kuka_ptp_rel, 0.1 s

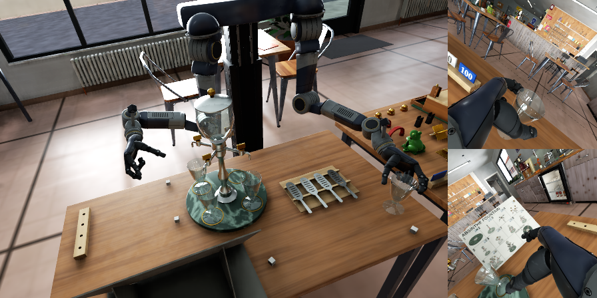R joints 51 18 41 91 62 -98 -1, 342 -507 200, 71 59 -38, 64 -77 0, 96, tips 15 -11 124, 24 104 125, 6 104 125, -10 40 66, -22 39 59. L joints -8 18 29 70 51 -28 11, 658 236 103, 66 -65 -38, -70 -71 0, 84, tips 15 0 124, 24 -98 126, 6 -99 125, -10 -40 66, -21 -39 60. Torso joints 560. Base. Camera 1089 -420 765, -78 18 -61, 30 95 -10

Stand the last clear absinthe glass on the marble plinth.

L: GRIP(76.7)
L: SET_thumb({thumb_x 0.0, thumb_y -3.5, thumb_z -0.2})
L: SET_index({index_x 0.0, index_y 1.9, index_z 0.0})
L: SET_middle({middle_x 0.0, middle_y 2.1, middle_z 0.0})
